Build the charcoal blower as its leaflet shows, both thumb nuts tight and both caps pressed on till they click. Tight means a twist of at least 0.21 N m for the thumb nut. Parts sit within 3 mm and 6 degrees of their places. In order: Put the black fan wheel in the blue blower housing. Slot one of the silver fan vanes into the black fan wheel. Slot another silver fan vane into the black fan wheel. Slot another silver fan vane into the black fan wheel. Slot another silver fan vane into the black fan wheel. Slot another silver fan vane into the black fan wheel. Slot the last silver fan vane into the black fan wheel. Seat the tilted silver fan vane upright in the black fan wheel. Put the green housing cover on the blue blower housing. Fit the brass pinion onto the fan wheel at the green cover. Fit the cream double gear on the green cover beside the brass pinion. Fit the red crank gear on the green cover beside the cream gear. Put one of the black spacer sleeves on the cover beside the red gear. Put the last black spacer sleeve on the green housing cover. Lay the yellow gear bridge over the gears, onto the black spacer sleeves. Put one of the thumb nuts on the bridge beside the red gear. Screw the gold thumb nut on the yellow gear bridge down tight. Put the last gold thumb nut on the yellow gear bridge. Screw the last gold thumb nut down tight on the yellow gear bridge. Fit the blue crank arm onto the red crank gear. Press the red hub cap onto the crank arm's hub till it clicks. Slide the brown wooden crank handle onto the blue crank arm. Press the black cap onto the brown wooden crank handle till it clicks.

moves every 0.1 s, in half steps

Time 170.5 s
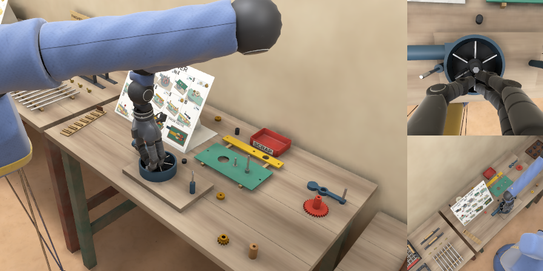C535 R464708504507600499569494428000t500489676i515509678m485510678e526567443

R497502500
hold
hold
R497502500
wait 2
Rt500504498i500497499m500498499
R497500500t500501500i500499500m500499500
Rt500499500i500501500m500501500
Rt500498500i500502500m500502500
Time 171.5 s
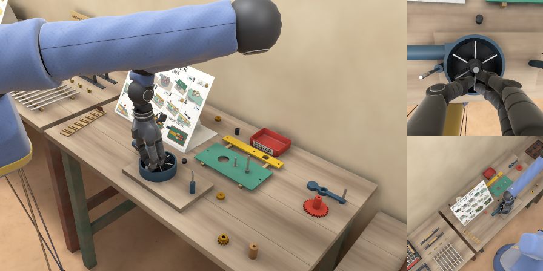C535 R464708504507600499569494428000t500488676i515509678m485510678e526568443

hold
R497500500m500502500
hold
Ri500502501m500503501
Rt500499500i500504501m500505501
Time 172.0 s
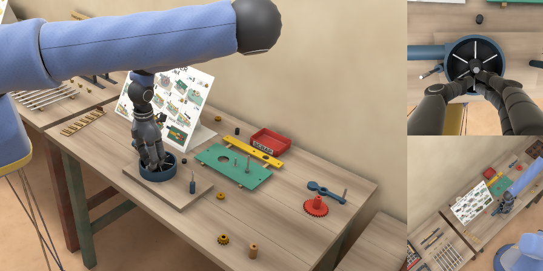C535 R464708505507600499569494428002t500486676i515510678m485510677e526568443

R497498500t500499499
R497496500i500505500m500506501
Ri500504500
R499496499t500501500
hold
